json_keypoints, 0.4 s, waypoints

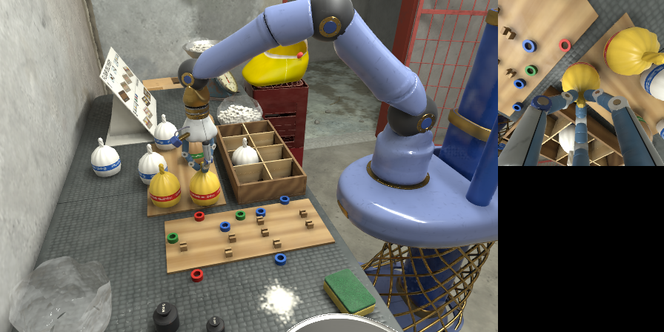R 569 -132 123, 0 0 -100, 28 -96 0, 11, tips 0 -14 147, 12 7 148, -12 7 147. Base. Camera 618 690 632, -18 -83 -53, -98 22 -1
{"arm": {"points": [569.7, -132.0, 243.4, 565.0, -117.0, 123.4, 573.8, -146.9, 123.4], "thumb": [0.0, -13.6, 147.1], "index": [11.7, 7.0, 147.6], "middle": [-11.6, 7.0, 146.9]}, "base": [0.0, 0.0, 0.000]}

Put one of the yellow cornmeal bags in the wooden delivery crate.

{"arm": {"points": [569.7, -132.9, 251.9, 566.5, -123.3, 131.9, 572.1, -142.5, 131.8], "thumb": [0.0, -4.4, 143.3], "index": [0.0, -0.3, 141.4], "middle": [-4.6, 2.6, 142.4]}, "base": [0.1, 0.1, 0.000]}
